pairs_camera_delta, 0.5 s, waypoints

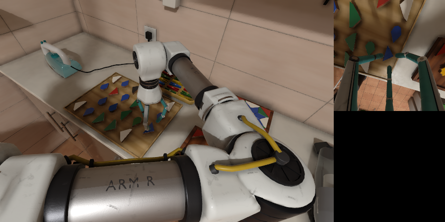R -66 45 646, -6 65 76, 74 53 -40, 42, tips 0 -27 200, 24 14 200, -24 14 200. Base. Camera 598, 5 -64 -76

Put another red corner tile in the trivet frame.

position x=-138 y=-122 z=+95 rotation rx=+0.9 ry=-6.4 rz=-7.5 thumb thumb_x=+0 thumb_y=+0 thumb_z=+0 index index_x=+0 index_y=+0 index_z=+0 middle middle_x=+0 middle_y=+0 middle_z=+0 | base forward=+0 left=+0 turn_left=+0.0
